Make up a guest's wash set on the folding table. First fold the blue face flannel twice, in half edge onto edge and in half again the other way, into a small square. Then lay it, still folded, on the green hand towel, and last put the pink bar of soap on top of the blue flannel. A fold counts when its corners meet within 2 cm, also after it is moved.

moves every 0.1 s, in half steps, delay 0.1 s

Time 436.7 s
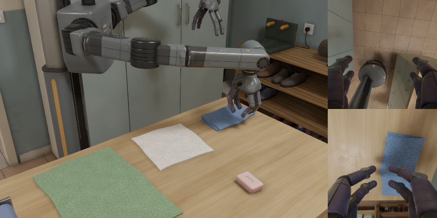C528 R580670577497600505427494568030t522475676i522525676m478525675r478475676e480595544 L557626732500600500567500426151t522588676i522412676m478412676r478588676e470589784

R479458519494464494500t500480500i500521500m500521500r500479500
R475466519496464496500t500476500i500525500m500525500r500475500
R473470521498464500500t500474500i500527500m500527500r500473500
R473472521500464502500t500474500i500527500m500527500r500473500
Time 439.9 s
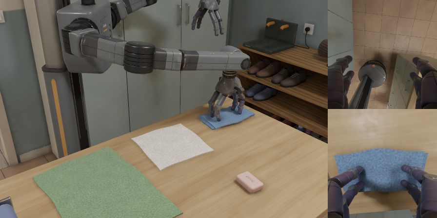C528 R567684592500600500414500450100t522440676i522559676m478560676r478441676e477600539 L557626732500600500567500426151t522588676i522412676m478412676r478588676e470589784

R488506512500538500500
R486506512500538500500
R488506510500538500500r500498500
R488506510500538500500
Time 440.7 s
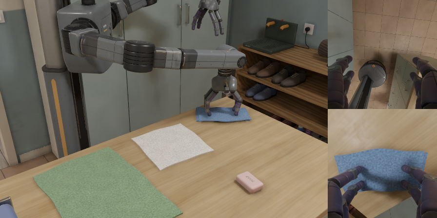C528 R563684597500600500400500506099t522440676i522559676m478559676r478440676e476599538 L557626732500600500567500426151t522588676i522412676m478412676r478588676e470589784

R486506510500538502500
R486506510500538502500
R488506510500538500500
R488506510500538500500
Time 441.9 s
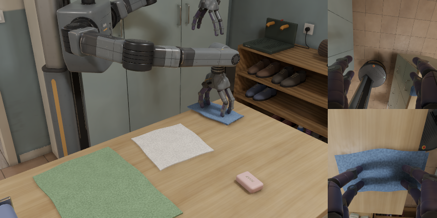C528 R556684605500600500436500577099t523441675i522560676m478560676r478440676e476597538 L557626732500600500567500426151t522588676i522412676m478412676r478588676e470589784

Rt499500501i500502500
R498506500r500501501
Rt499499501m500500499
hold
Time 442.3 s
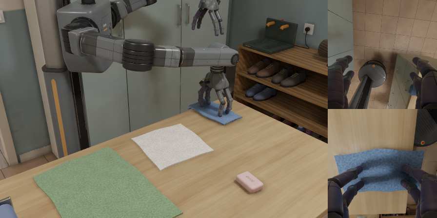C528 R555684605500600501440500580099t522441676i522560677m478559677r478440676e476597538 L557626732500600500567500426151t522588676i522412676m478412676r478588676e470589785

Rt500499500i500502499r500502500
R498504500498502500500
R494482506492502494500
R488454516486500488500t500501500i500499500m500497500r500503500
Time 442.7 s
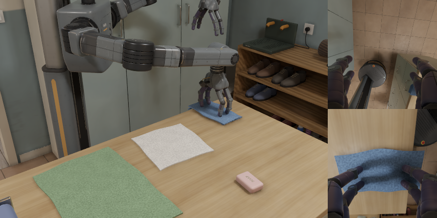C528 R555684605500600500440500580100t522441676i522560676m478560676r478441676e476597538 L557626732500600500567500426151t522588676i522412676m478412676r478588676e470589785

R479446529478500483500t500510500i500489500m500488500r500510500
R471458541473500481500t500512500i500487501m500487501r500512500e515450528
R467476547471500481500i500488500m500487500r500512500
R465486549471500479500t500506500i500488500m500488500r500512500
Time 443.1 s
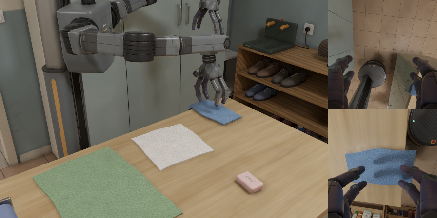C528 R551674612514597482442523578081t522451676i522550676m478549676r478451676e479587543 L557626732500600500567500426151t522588676i522412676m478412676r478588676e470589784

R465494549471500479500t500511500i500489500m500495500r500505500
R465500549473500481500i500495500m500495500r500505500
R467506545473502481500t500505500i500496500m500496500r500504500
R469510543471500479500t500502499i500495499m500494499r500506499
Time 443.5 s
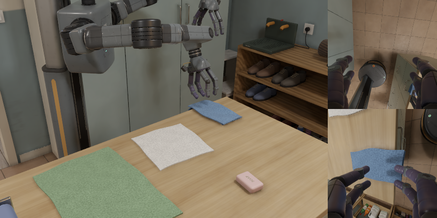C528 R544673622528588462447547571060t522461676i522540676m478540676r478459676e486581556 L557626732500600500567500426151t522588676i522412676m478412676r478588676e470589784

R471516539471500481500t500501500i500498500m500499500r500502500
R473520537473500481500i500499500m500500501r500501500
R475526533473500479500m500501500
R477528531473500481500
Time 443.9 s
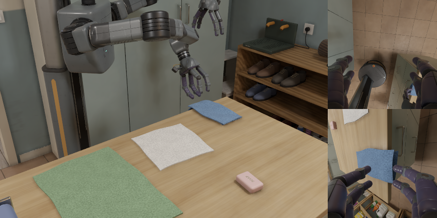C528 R538676630541573445457569558056t522462676i522538676m478538676r478462676e493581575 L557626732500600500567500426151t522588676i522412676m478412676r478588676e470589784

R483526524478500483500
R487520518484500486500
R492512510490500492500
hold
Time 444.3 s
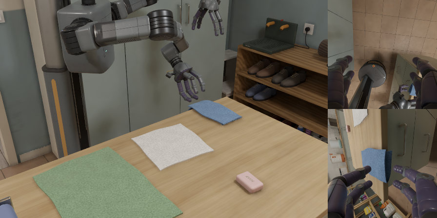C528 R535680634548559435465581548056t522463676i522538676m478538675r478462676e495584587 L557626732500600500567500426151t522588676i522412676m478412676r478588676e470589784

hold
hold
hold
R504516492
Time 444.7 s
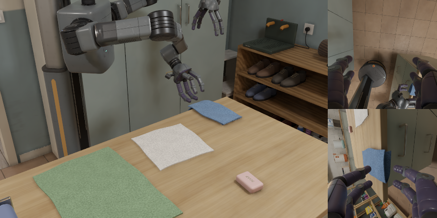C528 R535681634549557434466582546056t522463676i522538676m478538675r478462676e495585589 L557626732500600500567500426151t522588676i522412676m478412676r478588676e470589784

R508530484
R511536478
R515534474
R519528471e500504490
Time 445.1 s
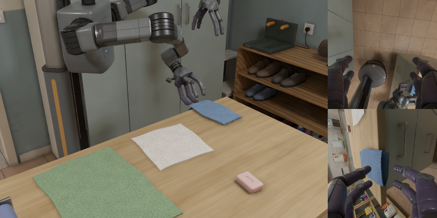C528 R537687631549557434466582546056t522463676i522538676m478538675r478462676e496588588 L557626732500600500567500426151t522588676i522412676m478412676r478588676e470589784

R521518469
R521506469
R517500474t500505499i500496500m500497500r500504500
R510496486i500495500m500496500r500505500
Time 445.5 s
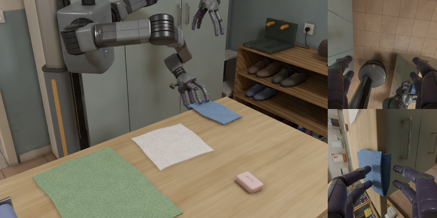C528 R542690624549557434466582546055t522463676i522537676m478538675r478463676e495588584 L557626732500600500567500426151t522588676i522412676m478412676r478588676e470589784

R500494498t500505500i500495500m500496500r500505500
R496494504t500504500i500495500m500496500r500505500
R496494506t500504500i500495500m500496500r500505500
R496494506t500505500i500495500m500496500r500505500
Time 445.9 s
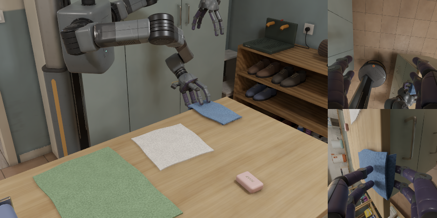C528 R542689623549557434466582546044t522469676i522532676m478533675r478468676e495587584 L557626732500600500567500426151t522588676i522412676m478412676r478588676e470589784

R494494506t500504500i500495500m500496500r500505500
R494494504t500504500i500495500m500496500r500505500
R496494504t500504500i500495500m500496500r500505500
R496494504t500504500i500495500m500496500r500505500
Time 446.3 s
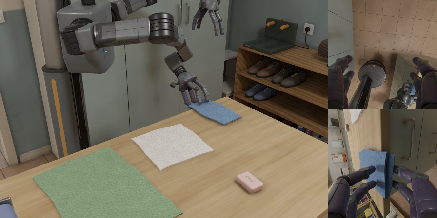C528 R541688625549557434466582546031t522475676i522525676m478528675r478475676e495586584 L557626732500600500567500426151t522588676i522412676m478412676r478588676e470589784

R496494504t500504500i500495500m500496500r500505500
R498494504t500504500i500495500m500496500r500505500
R498496502t500504500i500495500m500496500r500505500
Rt500504500i500495500m500496500r500505500
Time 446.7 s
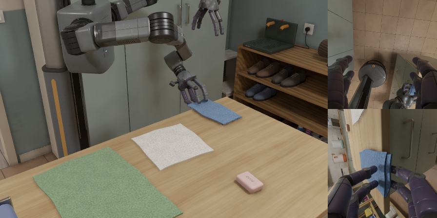C528 R540687626549557434466582546020t522480676i522519676m478523675r478481676e495586585 L557626732500600500567500426151t522588676i522412676m478412676r478588676e470589784

R500498500t500504500i500495500m500496500r500505500
R504488496504500504500t500504500i500495500m500496500r500505500
R506476492510500508500t500504500i500495500m500496500r500505500
R510464484516500514500t500504500i500495500m500496500r500505500
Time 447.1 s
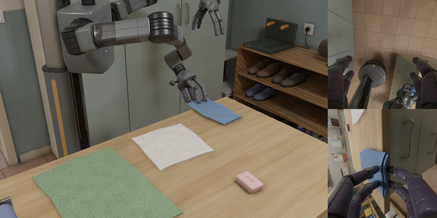C528 R540686625548559435465581547011t522485676i522514676m478519675r478486676e495585583 L557626732500600500567500426151t522588676i522412676m478412676r478588676e470590784

R513456478522500517500t500504500i500495500m500496500r500505500
R519450473525500519500t500505500i500494500m500496500r500505500
R521454471525500519500t500506500i500494500m500496501r500506500
R523458471527500519500t500507499i500492499m500495500r500507499
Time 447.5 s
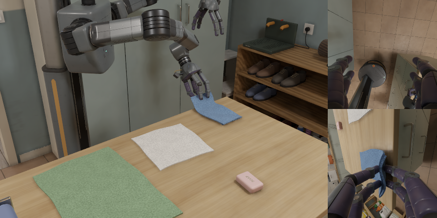C528 R544676621539575447455566560005t522487677i522511677m478516676r478490677e488578563 L557626732500600500567500426151t522588676i522412676m478412676r478588676e470590784

R525460469527500519500t500502499i500497499m500494500r500508499
R527462465527500519500i500497498m500492499
R527466463527500519500t500508497i500490496m500492497r500508496
R529472461525500519500t500512495i500484493m500486493r500513493
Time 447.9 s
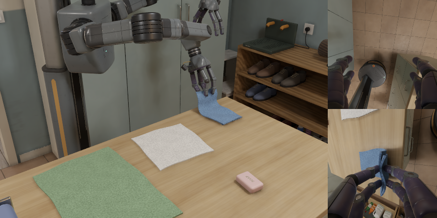C528 R549668614527589464447545572005t522487677i522512678m478516678r478492678e480579548 L557626732500600500567500426151t522588676i522412676m478412676r478588676e470590784

R529474461525500519500t500515494i500478490m500481491r500519490
R527478467522500517500
R521482473518500513500t500514494
R512488486
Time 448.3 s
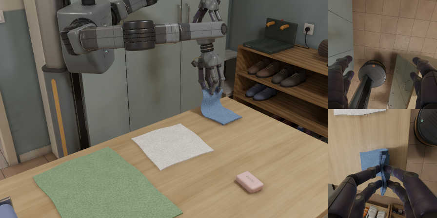C528 R554663608515597479442526577002t522490677i522511678m478515677r478493677e477582541 L557626732500600500567500426151t522588676i522412676m478412676r478588676e470590784

R504496494502502502500
hold
hold
hold
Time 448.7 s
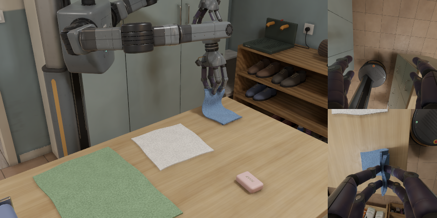C528 R555662606512598483442521579002t522490677i522511678m478515677r478493677e476583540 L557626732500600500567500426151t522588676i522412676m478412676r478588676e470589784

hold
R510508486508500506500
R523516469516498512500
R535522455522500517500
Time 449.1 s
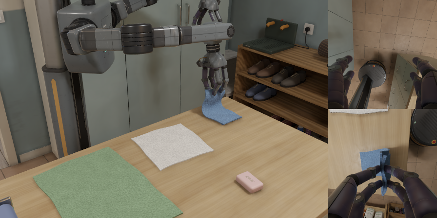C528 R557663603508599489441514579002t522490677i522511678m478515677r478493677e475585538 L557626732500600500567500426151t522588676i522412676m478412676r478588676e470590784

R539528451527500519500
R537534451524500517500
R535536455520500515500
R533540459518500513500
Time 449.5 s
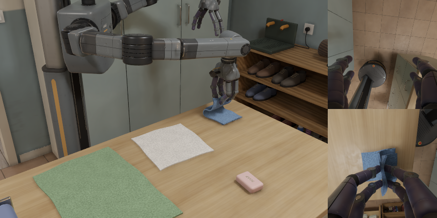C528 R565670593494600507441491580002t522490676i522512678m478516677r478494676e476594538 L557626732500600500567500426151t522588676i522412676m478412676r478588676e470590784

R531544461516500510500
R525542467510500506500
R517534476506500504500r500517492
R508520488t500506496i500486493m500487494r500509495
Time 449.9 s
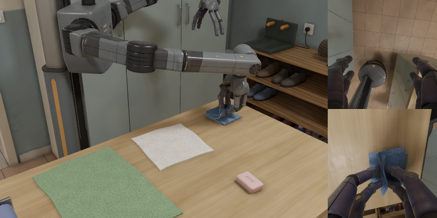C528 R570679586487598516441479578002t522490677i522512678m478516677r478494676e479601541 L557626732500600500567500426151t522588676i522412676m478412676r478588676e470589784

Rt500495498i500501496m500500497r500493498
Rt500487500i500512498m500508499r500483500
Rt500487500i500514499m500510499r500482500
Rt500490501i500513501r500486501
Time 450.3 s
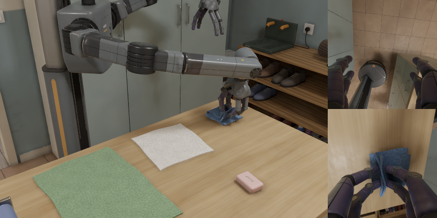C528 R570680586487598516441479578017t522481676i522517675m478519676r478484675e479602541 L557626732500600500567500426151t522588676i522412676m478412676r478588676e470589784

Rt500497500i500505500m500504500r500495500
Ri500501500m500501500
R502498498
R512490486496498496500
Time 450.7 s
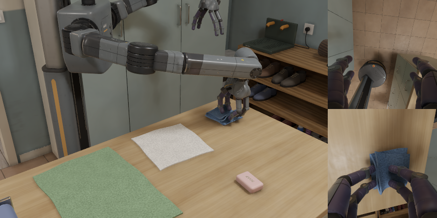C528 R571680586488598516441480578031t522475676i522525676m478525676r478475676e479601541 L557626732500600500567500426151t522588676i522412676m478412676r478588676e470589784

R519478475490494492500
R515462480488486488500
R508450490486478484500e490460488
R498446502488472486500e492458490
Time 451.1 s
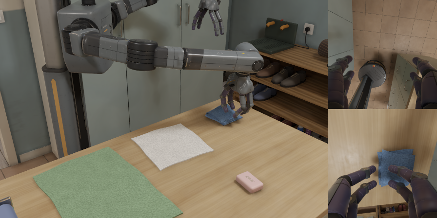C528 R574673581495600507432492573031t522475676i522525676m478525676r478475676e478596540 L557626732500600500567500426151t522588676i522412676m478412676r478588676e470589784

R490450510490468490500t500496500i500504500m500504500r500496500
R485458518494466494500t500487500i500513500m500513500r500487500
R483464522496466496500t500486500i500514500m500514500r500486500
R481470525498464498500
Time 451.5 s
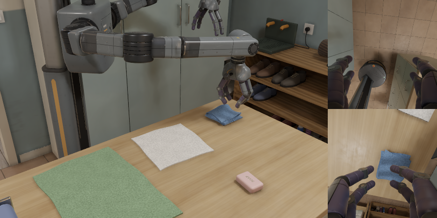C528 R572664584500600501418499557047t522467676i522532676m478532676r478467676e476591539 L557626732500600500567500426151t522588676i522412676m478412676r478588676e470589784

R481472527498464500500
R479474527500466502500
R479476527500466502500
R483480522500472500500
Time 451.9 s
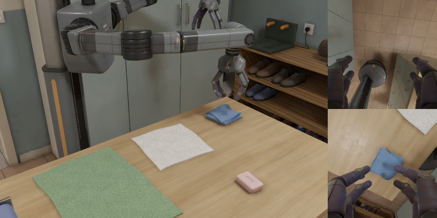C528 R567657591500600500404500529060t522460676i522539676m478539676r478460676e475587538 L557626732500600500567500426151t522588676i522412676m478412676r478588676e470589784

R488486516500480500500
R492492508500490500500
hold
hold
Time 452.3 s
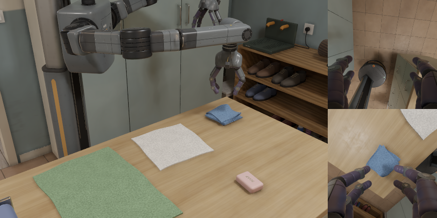C528 R565655593501600500402501520060t522460676i522539676m478540676r478460676e475587537 L557626732500600500567500426151t522588676i522412676m478412676r478588676e470589784

hold
R500506500500490502500t500505500i500496500m500496500r500504500
R500510498500480500500t500513500i500488500m500488500r500512500
R500516498500472500500t500513500i500488500
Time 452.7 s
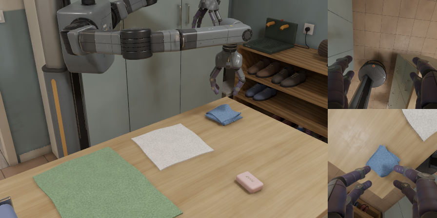C528 R565656593500600500401500513050t522466676i522535676m478535676r478465676e475587538 L557626732500600500567500426151t522588676i522412676m478412676r478588676e470589784

R500518496500468500500t500506500i500494500m500490500r500510500
R502518496500466500500t500503500i500495500m500495500r500505500
R502518498500466500500t500504499i500496499m500497499r500503499
R500518498500466500500t500508498i500491498m500493498r500507498
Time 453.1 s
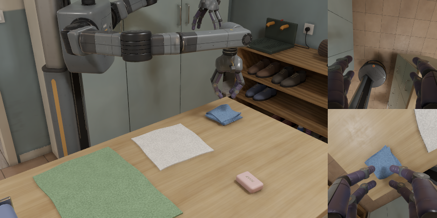C528 R566660592500600500400500490034t522474676i522527676m478526676r478474676e475589537 L557626732500600500567500426151t522588676i522412676m478412676r478588676e470589784

R500520498500464500500t500500499i500499500m500500501r500500501
R500518496500464500500t500497501m500501501r500499501
R500518496500466500500t500496501
R500518496500466500500
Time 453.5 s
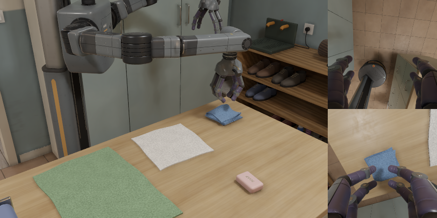C528 R566665592500600500408500461031t522475676i522525676m478525676r478475676e475591537 L557626732500600500567500426151t522588676i522412676m478412676r478588676e470589784

R500520498500466500500e500502500
R500518498502466500500
R500518498502466500500
R500520496500466500500
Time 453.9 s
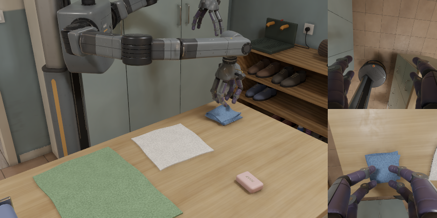C528 R566669591500600500422500438032t522474676i522525676m478525676r478475676e475593537 L557626732500600500567500426151t522588676i522412676m478412676r478588676e470589784

R502522496500466498500
R500536498500468498500
R500550498500472500500
R500550498500482500500
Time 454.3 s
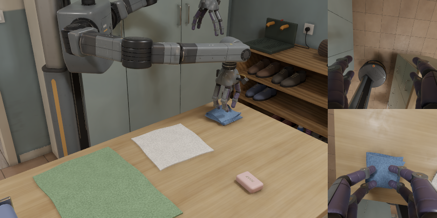C528 R566677590500600500439500421032t522474676i522525676m478525676r478475676e475596537 L557626732500600500567500426151t522588676i522412676m478412676r478588676e470589784

R500542500500496500500
R494524506500514500500
R488508510500528500500
R484506514500534500500
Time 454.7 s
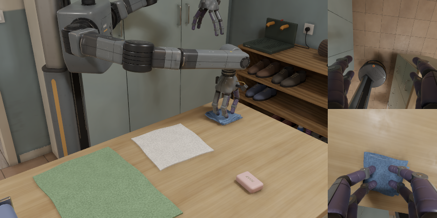C528 R565682591500600500436500423031t522474676i522525675m478525676r478475676e476598537 L557626732500600500567500426151t522588676i522412676m478412676r478588676e470589784

R482506517500536500500
R484506516500536500500i500501501r500498501
R484506514500536500500
R484506514500536500500i500502501m500501500e500494500
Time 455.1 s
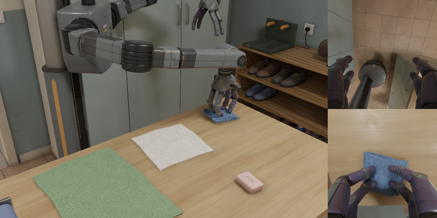C528 R562682595501600500416500446031t522474676i522524676m478525676r478475676e475598536 L557626732500600500567500426151t522588676i522412676m478412676r478588676e470589784

R482506517500536502500m500501501e500494500
R482506517500538502500e500498500
R484508514500538500500e498498498
R484506514500536500500i500503501
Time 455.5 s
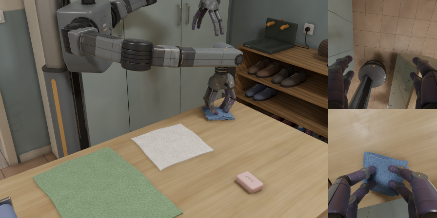C528 R559682598501600500405501470031t522474676i522524676m478525676r478475676e475596536 L557626732500600500567500426151t522588676i522412676m478412676r478588676e470589784

R482506515500536502500
R482508517500536502500r500498500
R484506516500536500500
R484506514500536500500i500504501m500502500
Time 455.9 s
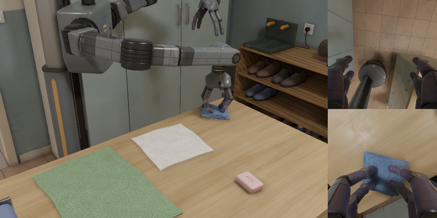C528 R556682601501600500400501496031t522474676i522525676m478525676r478474676e475596536 L557626732500600500567500426151t522588676i522412676m478412676r478588676e470589784

R482508515500536502500t500500501
R482506515500538502500r500499501
R482506515500538500500m500503501
R484506514500536500500
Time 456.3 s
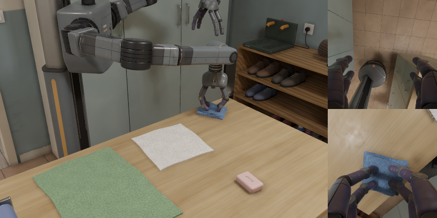C528 R553682604500600500402500520032t522474677i522525676m478525675r478473676e475596536 L557626732500600500567500426151t522588676i522412676m478412676r478588676e470589784

R484506514500536502500
R482506517500536502500m500503501
R482508517500536502500t501501499i500504501r500500501
R484506514500536500500r500501500e500496500
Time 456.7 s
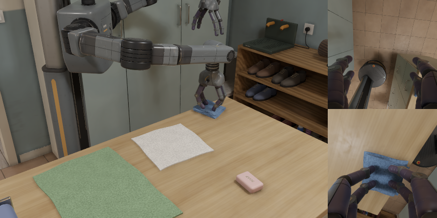C528 R550682608500600500412500548031t522474676i522525676m478525675r478474676e475596536 L557626732500600500567500426151t522588676i522412676m478412676r478588676e470589784

R482506515500536500500m500504501e500496500
R482508515500538502500m500504502e500498500
R484508514500538502500e502496504
R484506514500536502500t500499500 Le498500500
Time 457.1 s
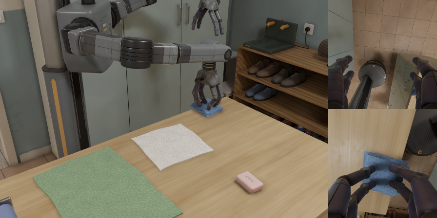C528 R547682611500600500429500570031t523475676i522525676m478526676r478475676e475594536 L557626732500600500567500426151t522588676i522412676m478412676r478588676e470590784

R484506514500532500500t499499500i500504502m500503501
R488506510500520500500
hold
Ri500504501
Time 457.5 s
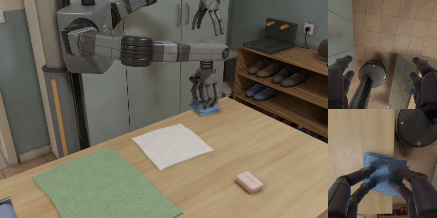C528 R545682613501600500440500580032t522475676i522526676m478526676r478475676e475593537 L557626732500600500567500426151t522588676i522412676m478412676r478588676e470589784

Rr500499500
R498502500
R498472500496500498500t500499501
R496444502492500494500m500503500
R492438510484502488500i500501499m500501499
